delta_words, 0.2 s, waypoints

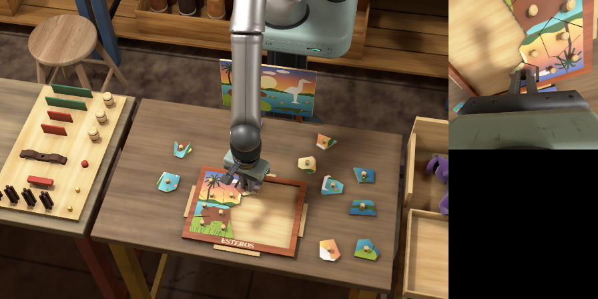R -9 1453 911, 0 100 0, -87 0 49, 11. Base. Camera 1480, -4 81 58, 100 5 0

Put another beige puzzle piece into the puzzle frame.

R left 4 down 2 away 3 close 3 B500500500
